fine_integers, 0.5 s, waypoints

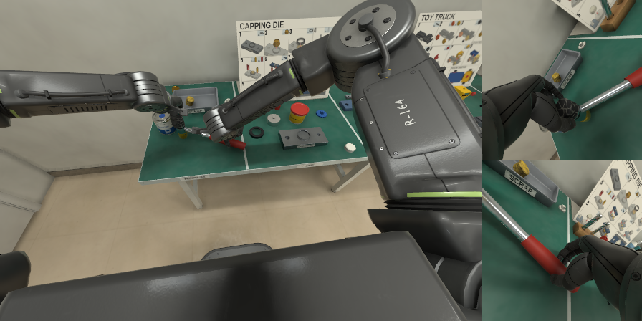R 514 -21 31, 0 0 -100, 94 -35 0, 23, tips 13 21 104, 20 56 105, 5 57 105, -9 36 47, -18 35 42. L 577 150 97, 6 14 -99, -97 23 -3, 27, tips 12 -11 105, 12 -67 105, 5 -36 61, -9 -34 52, -18 -33 48. Base. Camera 123 -9 491, 54 -7 -84, -13 -99 0
51380,-2071,3063,25808,17831,25,2305,1289,2084,10374,1984,5638,10468,541,5661,10546,-861,3600,4668,-1817,3485,4248,57662,14983,9660,-18724,23500,1049,2738,1235,-1147,10453,1244,-6669,10529,549,-3620,6126,-867,-3367,5228,-1795,-3280,4821,0,0,0

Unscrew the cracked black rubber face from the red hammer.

51375,-2066,2875,25828,17821,26,859,1614,3820,9866,1871,4778,10224,502,4799,10322,-891,3539,4727,-1782,3484,4249,57662,14983,9660,-9660,28761,1875,2741,1205,-1182,10451,1229,-6772,10533,550,-3636,6184,-864,-3410,5521,-1786,-3277,4979,-11,-17,1
